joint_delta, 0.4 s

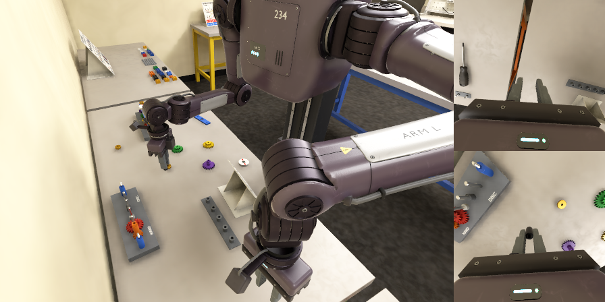R joints -13 5 -7 113 17 -100 38, 379 -216 115, 0 0 -100, -73 -69 0, 15. L joints 87 69 -102 105 -75 -5 125, 430 344 211, 0 0 -100, 0 -100 0, 28. Torso joints 880. Base. Camera 630 475 699, -49 -63 -60, -79 61 0

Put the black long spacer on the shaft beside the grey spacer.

R657484500362494482510485 L500501500501500500500500 B500500500
